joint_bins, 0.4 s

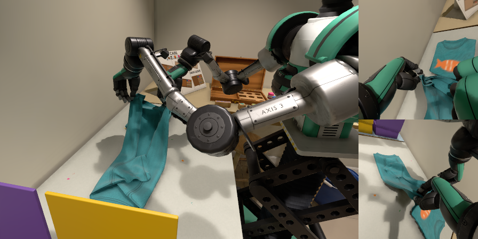R joints 47 23 -41 120 36 -93 23, 463 -12 177, 0 0 -100, 82 57 0, 0, tips 18 47 122, 19 60 126, 4 54 124, -13 50 122, -28 52 109. L joints 62 12 -41 82 41 -80 4, 608 -4 176, 0 0 -100, -79 61 0, 0, tips 15 -52 119, 28 -53 125, 4 -51 123, -12 -49 122, -27 -51 109. Torso joints 235. Base. Camera 307 592 438, 17 -87 -47, -98 -22 5

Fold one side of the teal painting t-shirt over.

131 124 125 126 127 127 129 0 128 128 128 128 128 128 128 128 128 128 128 128 128 128 128 128 131 130 130 130 127 126 0 128 128 128 128 128 128 128 128 128 128 128 128 128 128 128 128 128 128 128
